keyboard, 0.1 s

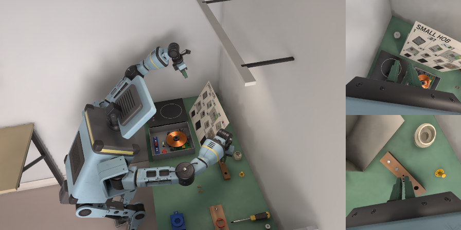R 191 1392 1062, 1 100 -1, 94 -1 -35, 9. L -7 1101 1542, 28 96 9, 35 -1 -93, 22. Base. Camera 1454, -5 68 73, 100 8 0

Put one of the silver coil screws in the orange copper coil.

R> r4
